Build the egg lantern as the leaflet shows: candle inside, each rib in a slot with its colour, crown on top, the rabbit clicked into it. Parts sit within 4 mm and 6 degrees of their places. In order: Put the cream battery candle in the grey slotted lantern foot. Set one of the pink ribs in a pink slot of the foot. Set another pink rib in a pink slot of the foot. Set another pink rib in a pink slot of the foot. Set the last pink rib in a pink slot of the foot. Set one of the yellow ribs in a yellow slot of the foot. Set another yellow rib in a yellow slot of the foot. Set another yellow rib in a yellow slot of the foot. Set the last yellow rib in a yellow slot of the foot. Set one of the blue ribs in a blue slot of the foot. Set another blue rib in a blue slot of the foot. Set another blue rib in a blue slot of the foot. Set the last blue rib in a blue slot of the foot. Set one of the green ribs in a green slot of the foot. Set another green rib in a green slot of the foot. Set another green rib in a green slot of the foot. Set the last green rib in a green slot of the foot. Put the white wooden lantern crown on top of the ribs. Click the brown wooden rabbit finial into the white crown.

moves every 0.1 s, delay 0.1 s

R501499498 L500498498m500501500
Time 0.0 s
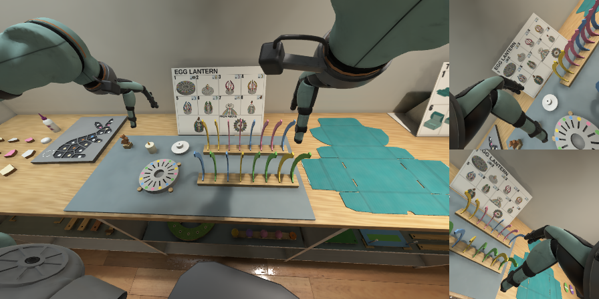C547 R532543306500600500527500596081t513490603i518589604m503589605e596498256 L441559341500600500473500404081t513510603i518411604m503411605e377528272 E516539

L497503501500503500500t500494501i500506501m500506500
L491510506500508500500t500489501i500511501m500512500e503480486
L483520513500516500500t500489501i500512501m500512500e504479487
L473530521501523500500t500494501i500502500m500501500
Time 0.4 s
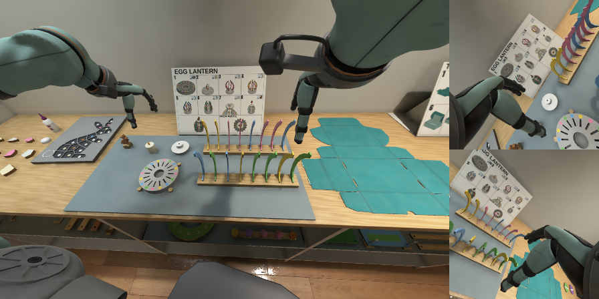C547 R532543306500600500527500596081t513490603i518589604m503589605e596498256 L438562343500600499464499407071t513503605i518420606m503419605e378523269 E516539

L466538527501528500500t500482500i500510501m500504500
R500499500 L464541530501530500500t500497500i500503500
L467543528501528500500t500491500i500506500m500505500
L473544523501524501500t501479496i500515498m500511499
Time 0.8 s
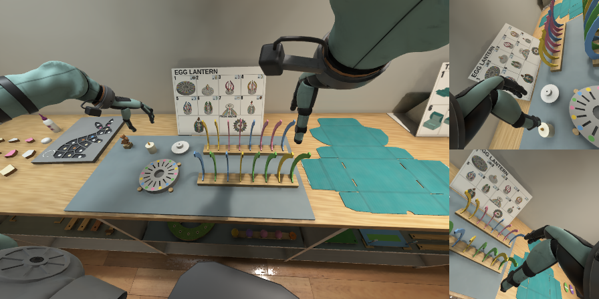C547 R532543306500600500527500596081t513490603i518589604m503589605e596499256 L424580356501600499429500430054t513492605i518427606m503424605e377531273 E516539

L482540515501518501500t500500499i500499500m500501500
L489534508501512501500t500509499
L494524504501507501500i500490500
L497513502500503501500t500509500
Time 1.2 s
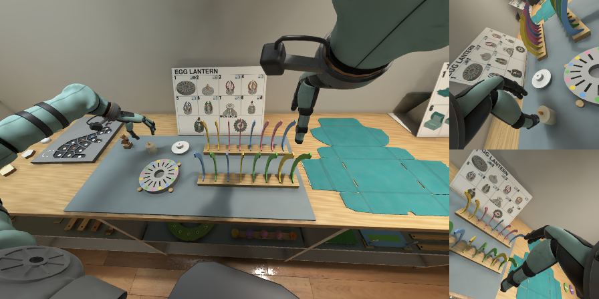C547 R532543306500600500527500596081t513490603i518589604m503589605e597498256 L416598363501600500414501450050t513490604i518428606m503426605e378551282 E516539

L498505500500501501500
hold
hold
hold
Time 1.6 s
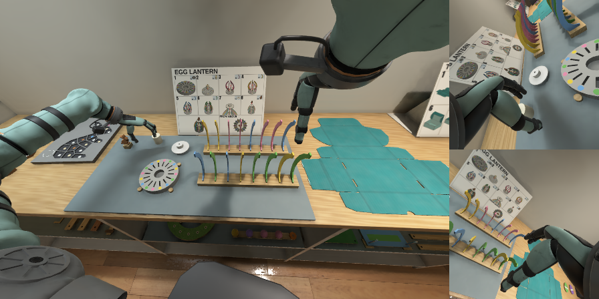C547 R532543306500600500527500596081t513490603i518589604m503589605e596498256 L415601363501600500413500451058t513496604i518425606m503426605e379554283 E516539

L501498499
L501497500
L502493506
L503489514
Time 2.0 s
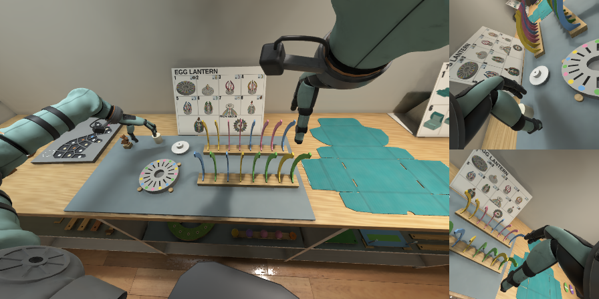C547 R532543306500600500527500596081t513490603i518589604m503589605e596498256 L415600364500600500413500451058t513496604i518425605m503426605e379554283 E516539

L504488524
L505489529
L506497525
L504506518
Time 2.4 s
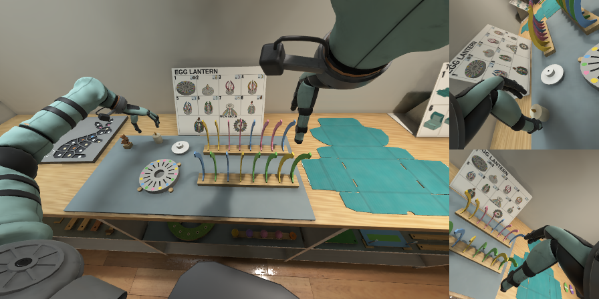C547 R532543306500600500527500596081t513490603i518589604m503589605e596498256 L417597376501600499413500451058t513496604i518425605m503425605e388558295 E516539

L502508509
L501506502
L501503499
hold
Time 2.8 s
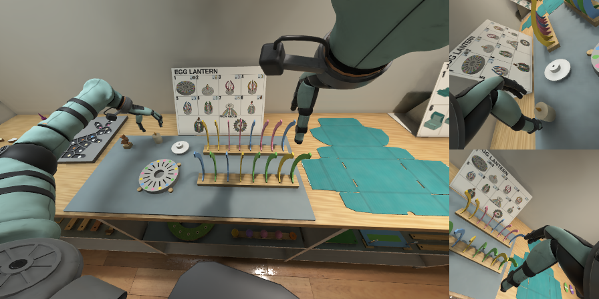C547 R532543306500600500527500596081t513490603i518589604m503589605e596498256 L417600379500600499413500451058t513496604i518425605m503425605e391560298 E516539

hold
hold
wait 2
L501496497
hold
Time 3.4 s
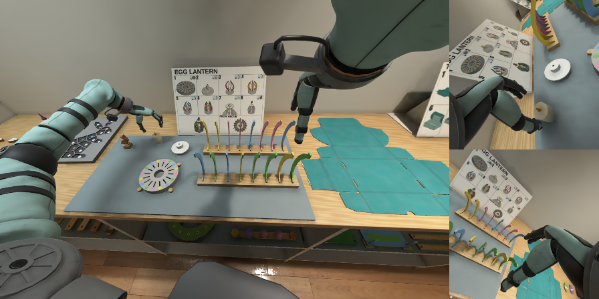C547 R532543306500600500527500596081t513490603i518589604m503589605e596498256 L418600379500600500413500451058t513496604i518425605m503425605e391561298 E516539

hold
hold
L500501499t500496500i500504500m500504500
L500506498t500495500i500501500m500501500
L500514498t500490500i500504500m500503500
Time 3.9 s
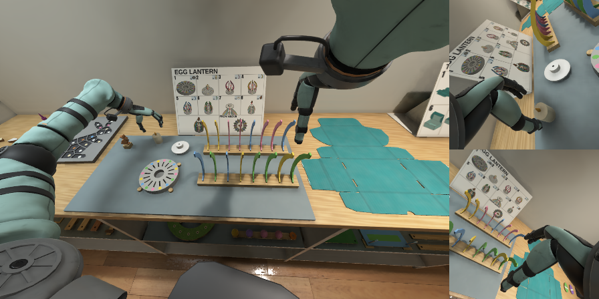C547 R532543306500600500527500596081t513490603i518589604m503589605e596498256 L418600379500600500413500451057t513495604i518426605m503426605e390561297 E516539

L500519498t500499500i500499500m500501500
L500519499i500502500m500502500
L501516499t500499500i500502500m500503500
L501510498t500496500i500504500m500505500
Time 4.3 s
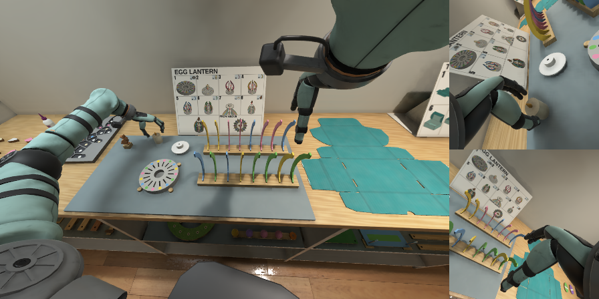C547 R532543306500600500527500596081t513490603i518589604m503589605e596498256 L417609379500600500413500451050t513490604i518428606m503428605e391565297 E516539

L500504498i500504500m500505500
L501500498t500496500i500505500m500505500
L501499498t500496500i500505500m500505500
Li500505500m500505500
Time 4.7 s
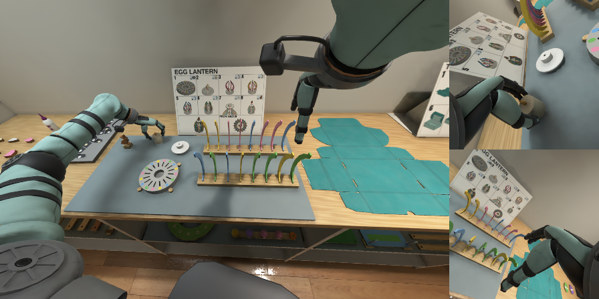C547 R532543306500600500527500596081t513490603i518589604m503589605e596498256 L417612379500600500413500451041t513487604i518433606m504434605e391566297 E516539

Lt500496500i500506500m500505500
L501498499i500506500m500505500
Lt500499500i500506500m500505500
Lt500498500i500502500m500501500
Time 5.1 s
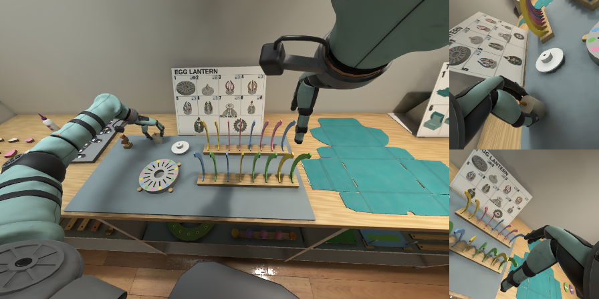C547 R532543306500600500527500596081t513490603i518589604m503589605e596498256 L417612379500600500413500451032t513484604i518439606m504440606e391566297 E516539

Lt500492499i500504499m500501499
Lt501486497i500507498m500502498
Lt501485497i500508498m500503499
Lt501485497i499510498m500505499
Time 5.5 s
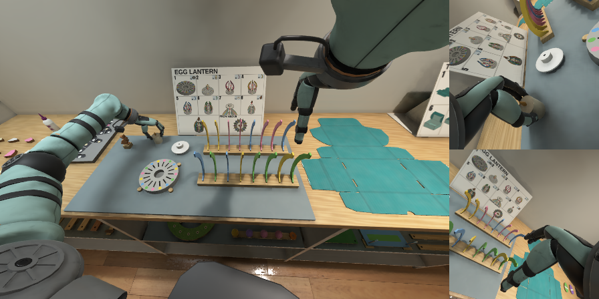C547 R532543306500600500527500596081t513490603i518589604m503589605e596498256 L417612379500600500413500451030t513483604i518440606m503440605e391566297 E516539

L501494499t501486497
L501489498
L502483493500502500500
L505478486500503500500
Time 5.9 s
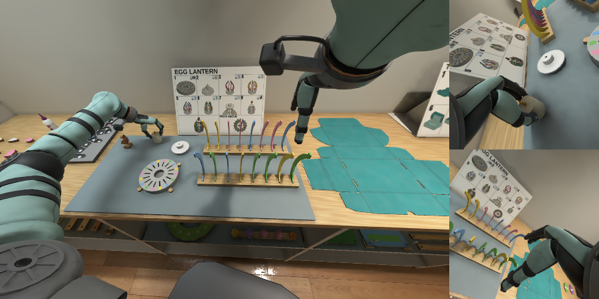C547 R532543306500600500527500596081t513490603i518589604m503589605e596498256 L418609378500600500412500452030t513482604i517440606m503441605e390565296 E516539

L509478474500506500500
L513482462500509500500
L515487454500511500500e478482474
L517492448500513499500e480480474
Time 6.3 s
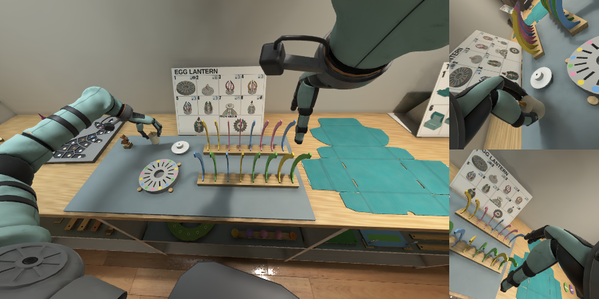C547 R532543306500600500527500596081t513490603i518589604m503589605e596498256 L422602366499600501408500461030t513482604i517440606m503441605e384560290 E516539

L518496446499514499500e483479473
L518498447499514499500
L517500451499513499500
L515501456498511500500
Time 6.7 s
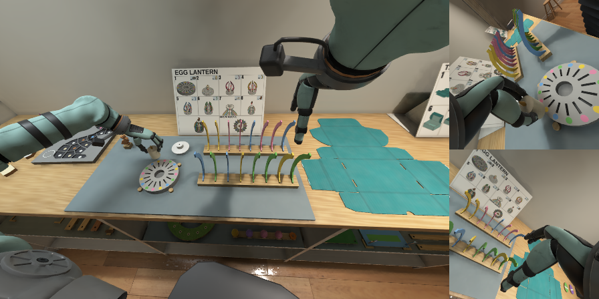C547 R532543306500600500527500596081t513490603i518589604m503589605e596499256 L429601344500600501402500480030t513482604i517440606m503441605e375549277 E516539

L512502465498508500500
L508504475499506499500
L505503485499504499500
L503501491
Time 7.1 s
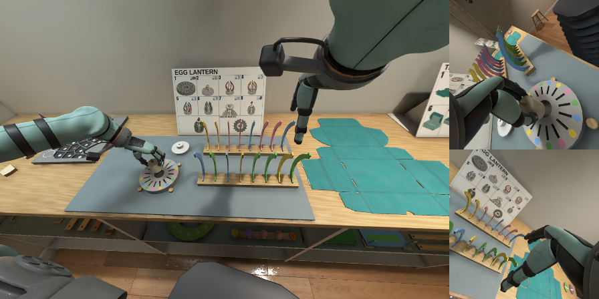C547 R532543306500600500527500596081t513490603i518589604m503589605e596499256 L434603331500600500400500491030t513482604i517440606m503441605e373541271 E516539

L501501495500501500500
hold
L500499498
hold
hold
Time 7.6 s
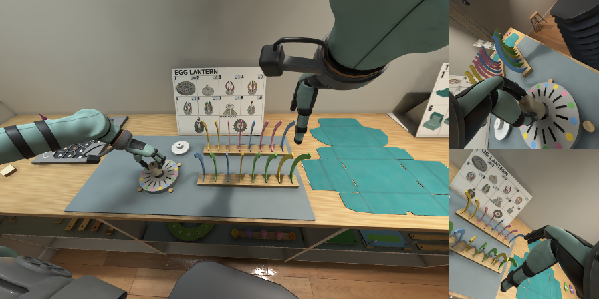C547 R532543306500600500527500596081t513490603i518589604m503589605e596499256 L434604329500600500400500493030t513482604i517440606m503441605e373540271 E516539

L501499499
L501500499500500499500
L500502498
L500503498
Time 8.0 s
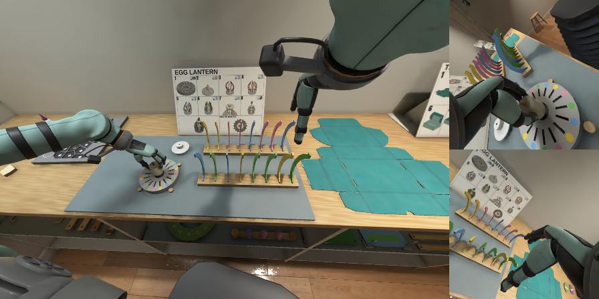C547 R532543306500600500527500596081t513490603i518589604m503589605e596499256 L434605329501600500400501493030t513482604i517440606m503441605e373542271 E516539

L501503498500500499500
L501503498
L501503498
L500503499
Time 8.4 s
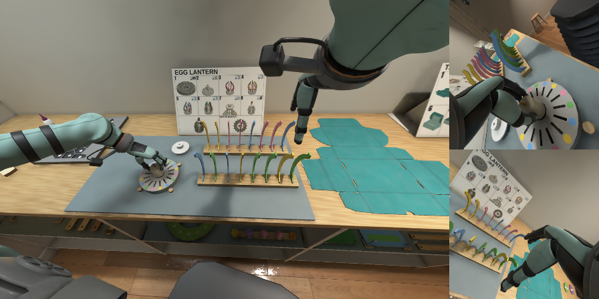C547 R532543306500600500527500596081t513490603i518589604m503589605e596499256 L434607329502600500400502493030t513482604i517440606m503441605e373544271 E516539

L500503499
L501503498
L501503498
L500503499
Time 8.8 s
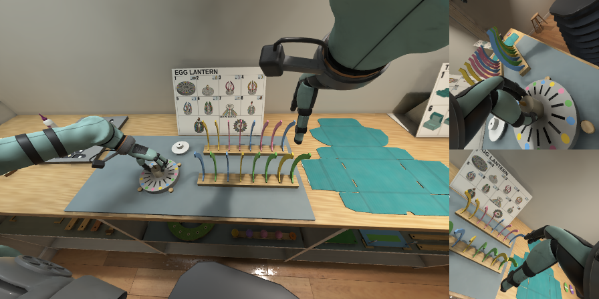C547 R532543306500600500527500596081t513490603i518589604m503589605e596499256 L434610329502600500400502493030t513482604i517440606m503441605e373546271 E516539

L500503499
L501503498
L501502498
hold
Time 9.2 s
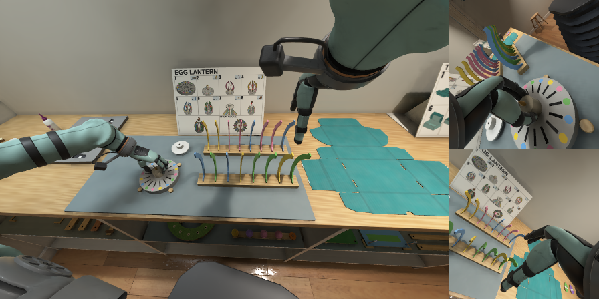C547 R532543306500600500527500596081t513490603i518589604m503589605e596499256 L434611329502600500400502493030t513482604i517440606m503441605e373548271 E516539

L500500499
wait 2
Lt501490498i500507498m500504499
L500499498t500497500i500503500m500501500
Lt500501500i500499500m500499500
Lt500501500i500499500
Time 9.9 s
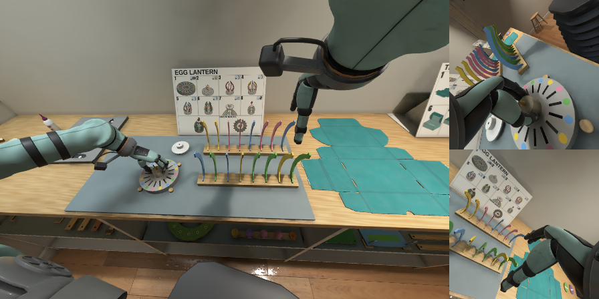C547 R532543306500600500527500596081t513490603i518589604m503589605e596499257 L434611329502600500400502493031t513483604i518439606m503440606e373548272 E516539

Lt500502500i500498500m500498500
Lt500502500i500498500m500497500
Lt500506500i500493500m500493500
Lm500493500
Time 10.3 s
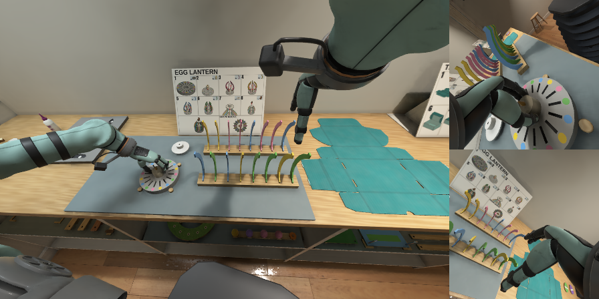C547 R532543306500600500527500596081t513490603i518589604m503589605e596499256 L434612329502600500400502493038t513486604i518436606m503436606e373548271 E516539

L501496499t500504500
L501492499
L501485499
L500478498e502482499
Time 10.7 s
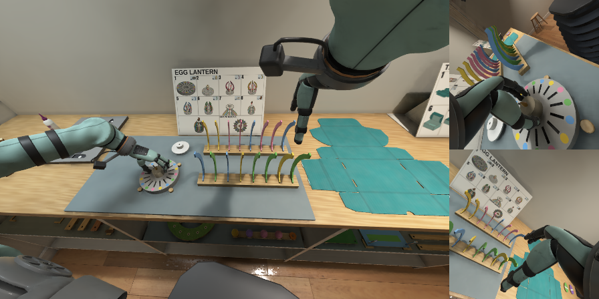C547 R532543306500600500527500596081t513490603i518589604m503589605e596499256 L434610329502600500400502493046t512490604i518431606m503431606e373547271 E516539

L500472498e504475499
L500470498e504475497
L500475498e503485498
L500483498e501494498
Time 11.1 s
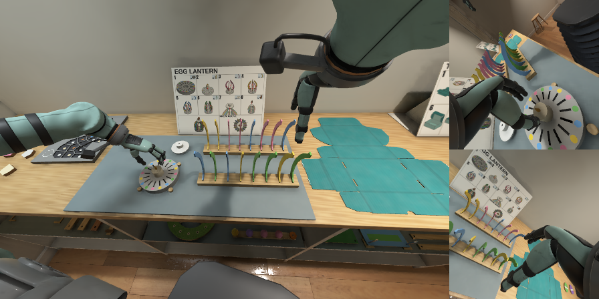C547 R532542306500600500527500596081t513490603i518589604m503589605e596498256 L434598329502600500400502493046t512490604i518431606m503431606e374536270 E516539

L500491498
hold
hold
L500498497
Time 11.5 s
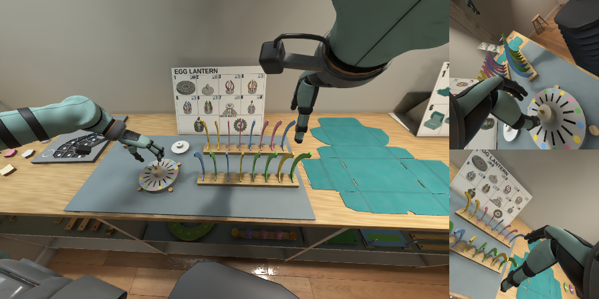C547 R532542306500600500527500596081t513490603i518589604m503589605e596498256 L434595329502600500400502493046t512490604i518431606m503431606e374534270 E516539

hold
hold
hold
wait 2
L499498497
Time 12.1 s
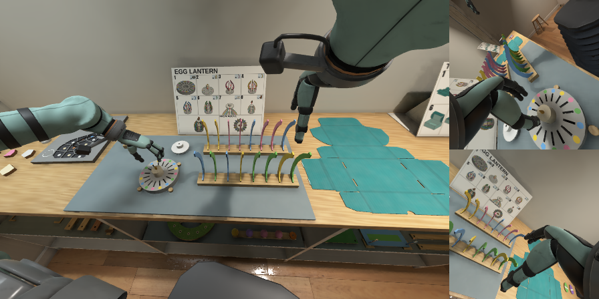C547 R532542306500600500527500596081t513490603i518589604m503589605e596498256 L434595329502600500400502493046t512490604i518431606m503431606e374534269 E516539

hold
hold
hold
R501497498 L500496498
R500493498e499493498 L500492497e498502499
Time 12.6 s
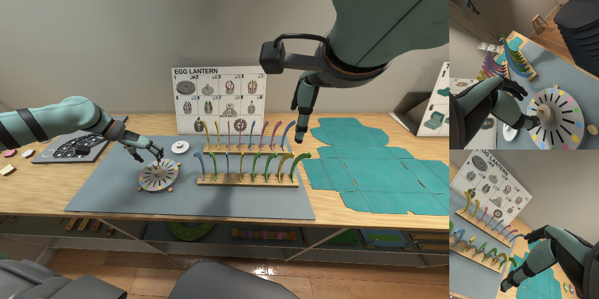C547 R532542306500600500527500596081t513490603i518589604m503589605e596498256 L434595329502600500400502493046t512490604i518431606m503431606e374535269 E516539

R500487498e498486496 L500487497e496503499
R500483497501500500500e497481494 L500482496e496500498
R501480497e497479493 L500479496e496499498
R501475497e497477493 L500475497e497496499
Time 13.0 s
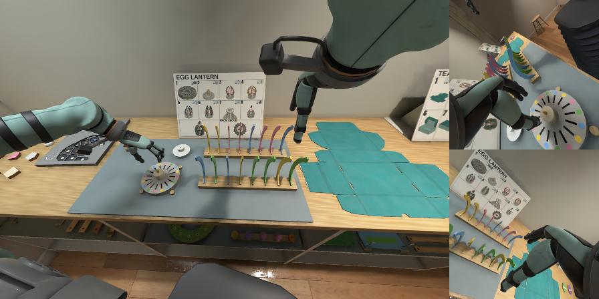C546 R533543308500600500527500596081t513490603i518589604m503589605e596498256 L435595331502600500400502493046t512490604i518431606m503431606e374540271 E516539

R501473498e496476493 L500472498e498492499
R501477499e497478495 L500476499e499492500
R501479499e497479496 L501478499e499491500
R501478500e497478496 L501478499e500490500
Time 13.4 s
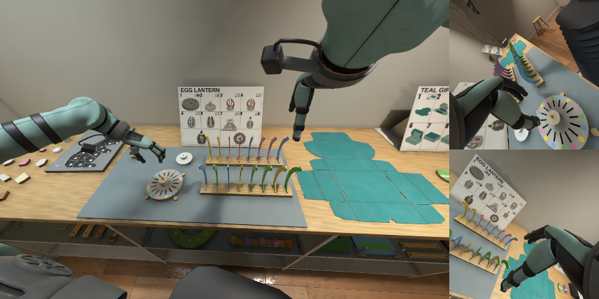C544 R534542312500600501528500596081t513490603i518589604m503589605e596498257 L436594336502600500400502493046t512490604i518431606m503431606e374546275 E516539

R501479499e497479496 L500479498e500489500
R501480498e498480497 L500480498e500488500
R501480498e498480497 L501479499e500488500
R501480499e498479497 L501479499e501487500
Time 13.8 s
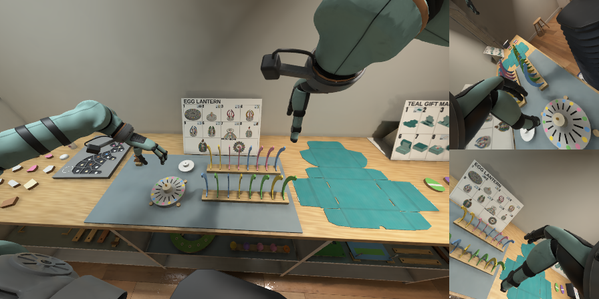C543 R535543316500600500528500596081t513490603i518589604m503589605e596498259 L437596339502600500400502493046t512490604i518431606m503431606e375551279 E516539

R502480499e498480498 L501480499e501487500
R501479499e498479498 L501478499e501485500
R501478499e497478498 L501478498e501484500
R501479499e498479498 L501479499e501484500
